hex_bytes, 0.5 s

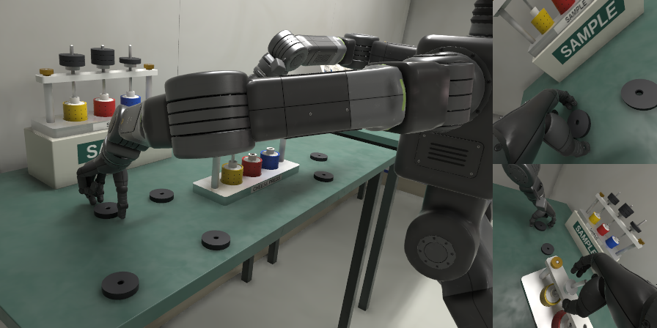R -6 264 951, -1 100 1, -100 -1 8, 52, tips 15 13 125, 24 80 126, 7 80 125, -10 40 66, -22 39 59. L -257 403 775, 0 100 -1, 78 0 -63, 75, tips 15 -2 124, 24 -92 125, 6 -92 125, -10 -40 66, -21 -39 60. Base. Camera 1272, 3 35 94, 100 -9 0

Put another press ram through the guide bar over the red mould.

7147F94CE8037FC83773A800800800800800800800800800800800800800800800800800800800800800372800800800800800800800800800800800800800800800800800800
